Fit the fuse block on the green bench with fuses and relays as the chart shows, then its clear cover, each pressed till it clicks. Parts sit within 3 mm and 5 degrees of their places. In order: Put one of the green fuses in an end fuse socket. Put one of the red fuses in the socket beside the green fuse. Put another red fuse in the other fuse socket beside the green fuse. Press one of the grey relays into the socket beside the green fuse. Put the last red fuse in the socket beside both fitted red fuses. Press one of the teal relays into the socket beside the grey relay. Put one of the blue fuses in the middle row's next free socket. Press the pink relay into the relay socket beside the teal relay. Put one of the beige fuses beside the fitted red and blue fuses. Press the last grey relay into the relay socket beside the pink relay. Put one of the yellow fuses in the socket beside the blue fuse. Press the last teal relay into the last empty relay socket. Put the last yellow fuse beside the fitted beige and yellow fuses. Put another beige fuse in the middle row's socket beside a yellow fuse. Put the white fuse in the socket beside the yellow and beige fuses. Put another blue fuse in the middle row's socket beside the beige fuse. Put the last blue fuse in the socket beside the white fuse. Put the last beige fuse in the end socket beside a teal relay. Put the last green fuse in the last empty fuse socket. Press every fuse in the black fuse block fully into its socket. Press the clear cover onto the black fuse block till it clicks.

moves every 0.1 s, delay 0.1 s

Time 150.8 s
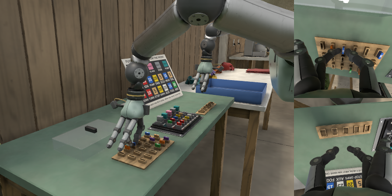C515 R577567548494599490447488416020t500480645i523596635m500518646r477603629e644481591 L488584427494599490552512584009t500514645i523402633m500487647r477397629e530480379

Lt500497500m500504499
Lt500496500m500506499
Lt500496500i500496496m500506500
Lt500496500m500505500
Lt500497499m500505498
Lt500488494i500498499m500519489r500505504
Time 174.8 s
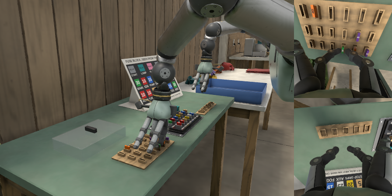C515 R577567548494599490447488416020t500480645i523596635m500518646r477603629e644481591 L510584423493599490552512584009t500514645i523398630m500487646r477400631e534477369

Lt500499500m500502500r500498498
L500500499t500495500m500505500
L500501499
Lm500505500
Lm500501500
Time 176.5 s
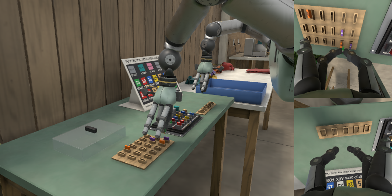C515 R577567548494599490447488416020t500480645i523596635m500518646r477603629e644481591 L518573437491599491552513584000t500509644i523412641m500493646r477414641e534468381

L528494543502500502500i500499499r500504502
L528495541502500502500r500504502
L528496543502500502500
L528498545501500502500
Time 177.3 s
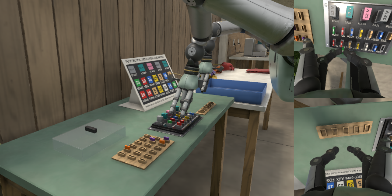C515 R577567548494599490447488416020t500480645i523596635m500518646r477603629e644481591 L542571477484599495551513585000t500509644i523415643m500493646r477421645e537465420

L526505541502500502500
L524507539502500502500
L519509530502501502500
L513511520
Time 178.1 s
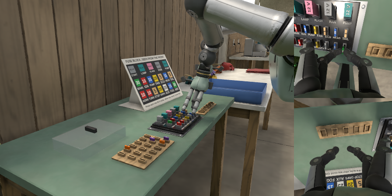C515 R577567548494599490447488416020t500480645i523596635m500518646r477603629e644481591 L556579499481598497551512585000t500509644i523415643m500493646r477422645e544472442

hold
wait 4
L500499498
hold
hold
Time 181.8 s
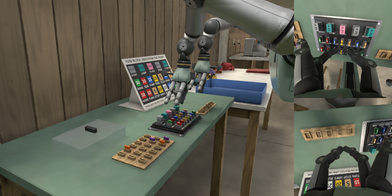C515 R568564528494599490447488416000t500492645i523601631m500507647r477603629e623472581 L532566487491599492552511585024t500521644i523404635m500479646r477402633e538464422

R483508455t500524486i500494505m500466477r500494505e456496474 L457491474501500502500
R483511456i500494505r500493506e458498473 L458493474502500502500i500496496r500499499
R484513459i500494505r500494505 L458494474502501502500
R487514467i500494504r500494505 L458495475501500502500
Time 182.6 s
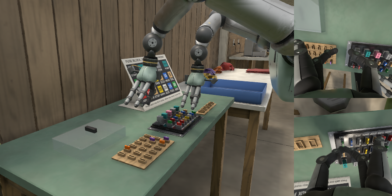C515 R555574500494599490447488416000t500495644i523586642m500506646r477590639e597474565 L496561467487599497552509585026t500523644i523401633m500479646r477399631e534464404

Rr500495503 L459499474501500502500
Rr500496502 L457499474502500502500e493514491
Rr500497502 L456499474502501502500e492517493
Rr500497501 L456500473501501502500e494514500
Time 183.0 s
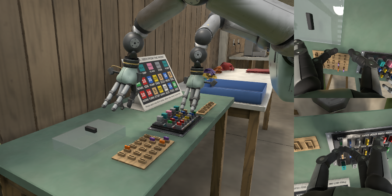C515 R555576500494599490447488416000t500495644i523586642m500506646r477585642e596475564 L475561454485599500552508585026t500523644i523401633m500479646r477399631e532470398

Rr500497501 L456501474501500503500
Rr500499500 L458504477
Rr500497501 L463506480501500502500
Rr500496502 L473511485501500502500
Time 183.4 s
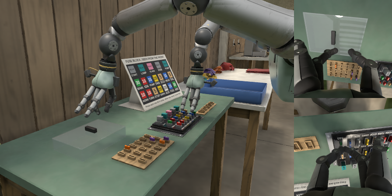C515 R555576499494599490447488416000t500495644i523586642m500506646r477582643e596475564 L455563443483598501553508585026t500523644i523401633m500479646r477399631e529476401

L484514489
L493513495
L500511499
L502506501
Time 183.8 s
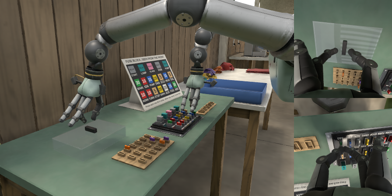C515 R554576499494599490447488416000t500495644i523586642m500506646r477578645e596475564 L448568439481598502553508585026t500523644i523401633m500479646r477399631e528481402

hold
hold
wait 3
R502500501 L503498500
hold
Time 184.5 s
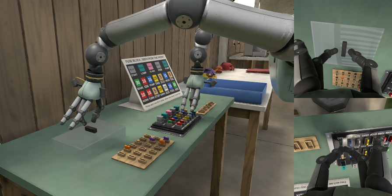C515 R555576499494599490447488416000t500495644i523586642m500506646r477578645e596475565 L448570440481598502553508585026t500523644i523401633m500479646r477399631e527481402

R502499501
hold
hold
R501505500
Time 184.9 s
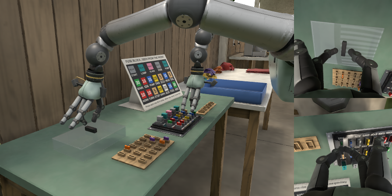C515 R555576500494599490447488416000t500495644i523586642m500506646r477578645e596475565 L449569440481598502553508585026t500523644i523401633m500479646r477399631e527481402

R500511500
R500512500
R501509500
R502501499e499498498
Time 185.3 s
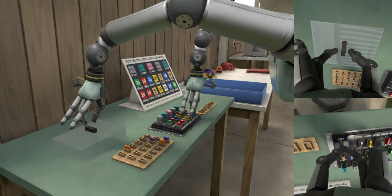C515 R555579500494599490447488416000t500496643i523586642m500507646r477578645e595478565 L449569440481598502553508585026t500523644i523401633m500479646r477399631e527481402

R500493497t500520488
R493492487 L501500500
R489496479
R493502484
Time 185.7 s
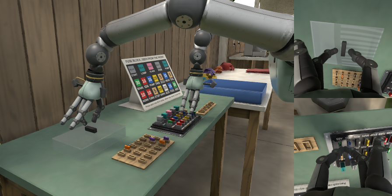C515 R552577496494599490447488416000t500496644i523586642m500506646r477578645e592476560 L449570440481598502553508585026t500523644i523401633m500479646r477399631e527481402

R498505494
R501508501
R502510502
R502503501
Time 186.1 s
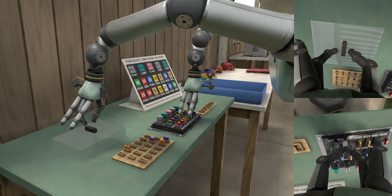C515 R551579493493599490447488416000t500497643i523586642m500507646r477578645e590477559 L449569440481598502553508585026t500523644i523401633m500479646r477399631e527481402

R500495499t500519489
R494494489
R489495481e487497481
R493501485
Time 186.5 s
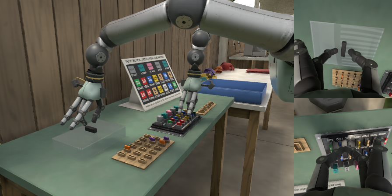C515 R549578490494599490447488416000t500496643i523586642m500507646r477578645e587476555 L448570440481598502553508585026t500523644i523401633m500479646r477399631e527481402

R498505494
R501509500
R502510501
R502502501
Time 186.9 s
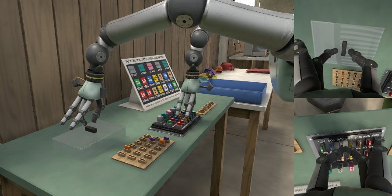C515 R547579488493599490447488416000t500497643i523587642m500507646r477578645e586477554 L449569440481598502553508585026t500523644i523401633m500479646r477399631e527480402

R501495499
R494494489
R488496480
R492502485
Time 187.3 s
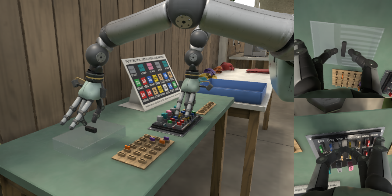C515 R545577485494599490447488416000t500496643i523587642m500507646r477578645e584477550 L448570440481598502553508585026t500523644i523401633m500479646r477399631e527480402

R498506495
R501508500
R502509502e498504498
R501503502
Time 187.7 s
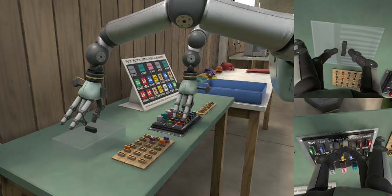C515 R543579482493599490447488416000t500497642i523587642m500507646r477578645e582478548 L449569440481598502553508585026t500523644i523401633m500479646r477399631e527481402

R500495499
R494494489
R489495480
R493501485
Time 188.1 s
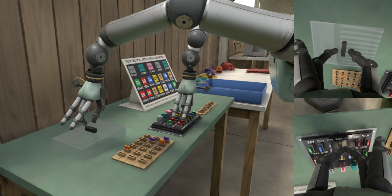C515 R541578479494599490447488416000t500496643i523587642m500507646r477578645e580477544 L448570440481598502553508585026t500523644i523401633m500479646r477399631e527481402

R498505495
R501508501
R502508502
R502502502
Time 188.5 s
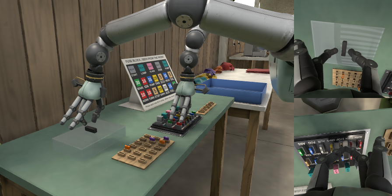C515 R540579476493599490447488416000t500497642i523587642m500507646r477578645e579478542 L449569440481598502553508585026t500523644i523401633m500479646r477399631e527481402

R500494499
R494493489e496495487
R489496481
R493502485
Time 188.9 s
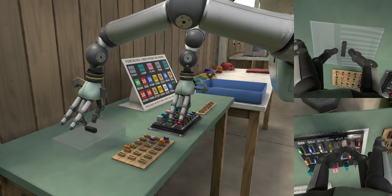C515 R537577473494599490447488416000t500496643i523587642m500507646r477578645e578477537 L448570440481598502553508585026t500523644i523401633m500479646r477399631e527480402

R499506494
R501509500
R502510502
R502503501
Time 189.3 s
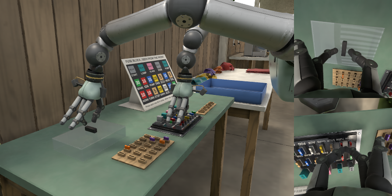C515 R536579470494599490447488416000t500497643i523587642m500507647r477578645e577478536 L449569440481598502553508585026t500523644i523401633m500479646r477399631e527480402

R500495499
R494494489
R490496481
R493501486
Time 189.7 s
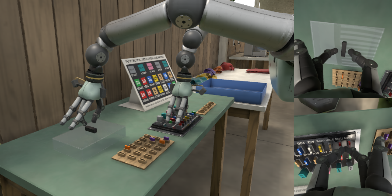C515 R534578467494599490447488416000t500497643i523587641m500507647r477578645e575479531 L448570440481598502553508585026t500523644i523401633m500479646r477399631e527481402

R498506495
R501509501
R502509502
R501502501
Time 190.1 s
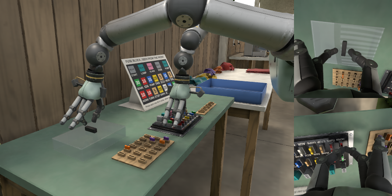C515 R532579464493599489447488416000t500498642i523587641m500508647r477578645e574480530 L449569440481598502553508585026t500523644i523401633m500479646r477399631e527480402

R498494502e502494498
R484493511
R472495519
R479501515
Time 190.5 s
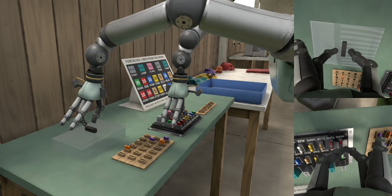C515 R527577467494599490447488416000t500497643i523587641m500507647r477578645e575479530 L448570440481598502553508585026t500523644i523401633m500479646r477399631e528481402

R494506505
R501509500
R503510500
R502502501
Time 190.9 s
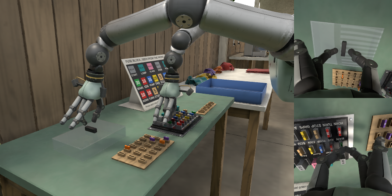C515 R523579469493599489447488416000t500498642i523587641m500508647r477578645e574480529 L449569440481598502553508585026t500523644i523401633m500479646r477399631e527481402

R503494503
R509493513
R514496521
R512502516
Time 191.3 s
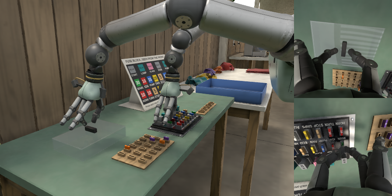C515 R525578473494599490447488416000t500497643i523587641m500507647r477578645e576479535 L448570440481598502553508585026t500523644i523401633m500479646r477399631e527481402

R506505505e500501502
R501508500
R501510500 L501500499501500500500
R501502500
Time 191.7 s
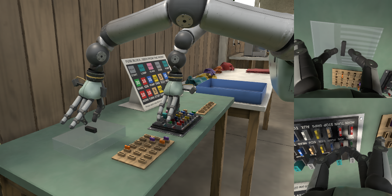C515 R527579476493599489447488416000t500498642i523587641m500508647r477578645e576479536 L449569440481598502553508585026t500523644i523401633m500479646r477399631e527480402

R501494500
R501493500
hold
hold
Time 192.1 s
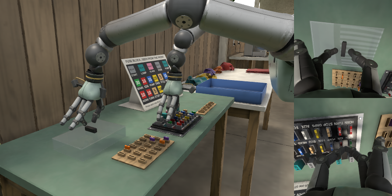C515 R527577476494599490447488416000t500497643i523587641m500508647r477578645e577478536 L448570440481598503553508585026t500523644i523401633m500479646r477399631e527480402

hold
R509499512 L504502499
R515499522 L505506499
R511502517 L504509499
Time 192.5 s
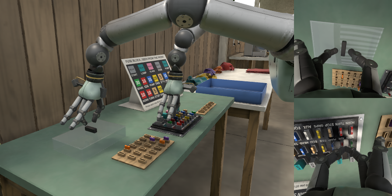C515 R529577479494599490447488416000t500497643i523587641m500508647r477578645e579478541 L449571439481598503553508585026t500523644i523401633m500479646r477399631e527481400

R505505505 L503511500
R502509499 L502510499500501500500
R501509498 L501505499
R502501499 L501502500
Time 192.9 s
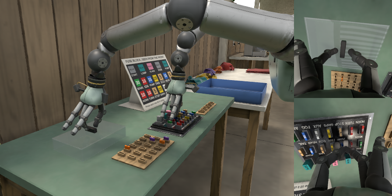C515 R531579481493599490447488416000t500498642i523587641m500508647r477578645e579479543 L450575439481598503553508584026t500523644i523401633m500479646r477399631e527482400

R503493502e502494499
R508492512
R514495521
R511501516
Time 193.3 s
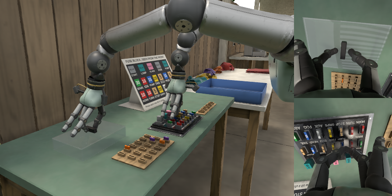C515 R533577484494599490447488416000t500497643i523587641m500508647r477578645e582477547 L449576439481598503553508584026t500523644i523401633m500479646r477399631e527483400

R504506507
R501509501
R501508499
R501501499
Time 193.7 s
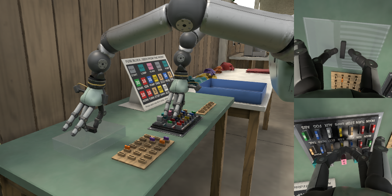C515 R535579487493599490447488416000t500498642i523587641m500508647r477578645e583478548 L450575439481598503553508584026t500523644i523401633m500479646r477399631e527483400

R503494502
R508492512
R514495520e513495518
R512501516
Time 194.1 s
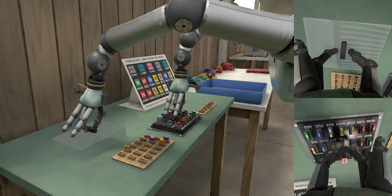C515 R536577491494599490447488416000t500497643i523587641m500508647r477578645e586476553 L449576439481598503553508584026t500523644i523401633m500479646r477399631e527483400

R505506506
R501509500
R501508499 L501500499
R501501499
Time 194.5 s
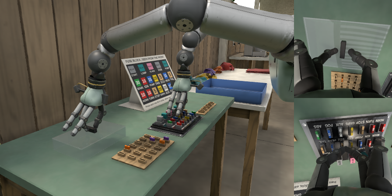C515 R539579493493599490447488416000t500498642i523587641m500508647r477578645e586477554 L450575439481598503553508584026t500523644i523401633m500479646r477399631e527483400

R502494501
R507493510
R513495519
R511501516
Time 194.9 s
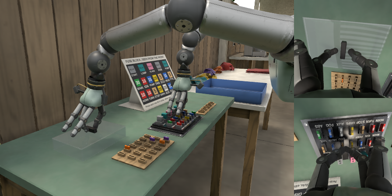C515 R540577496494599490447488416000t500497643i523587641m500508647r477578645e590476558 L450576439481598503553508584026t500523644i523401633m500479646r477399631e527483400

R505506507
R501509501
R500508499
R500500500e498498496
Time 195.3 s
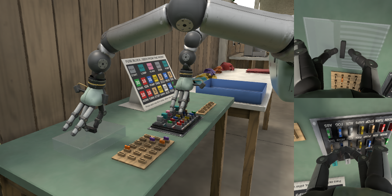C515 R542579499493599490448488416000t500498642i523587641m500508647r477578645e590478559 L450575439481598503553508584026t500523644i523401633m500479646r477399631e527483400

R502492502
R508492511
R514496520
R512502515
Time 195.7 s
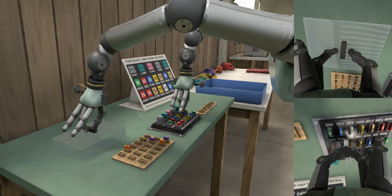C515 R544577502494599490447488416000t500498642i523587641m500508647r477578645e594476563 L450576439481598503553508584026t500523644i523401633m500479646r477399631e527483400

R506505506
R501509500
R500508499
R500501499
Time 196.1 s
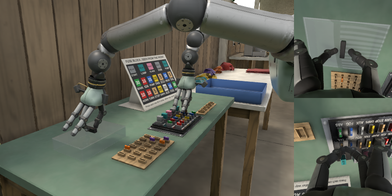C515 R546579505493599489447488416000t500498642i523587641m500508647r477578645e595477564 L450575439481598503553508584026t500523644i523401633m500479646r477399631e527483400

R500493500
R500492500
hold
R502498499
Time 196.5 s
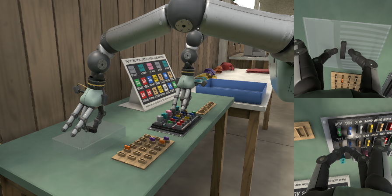C515 R545577505494599490447488416000t500498642i523587641m500508647r477578645e595476564 L450575439481598503553508584026t500523644i523401633m500479646r477399631e527483400

hold
R501497500 Lt500499500m500501500r500498498
R501488501 Lt500496500m500504500
R503478504e508486500 L501500500
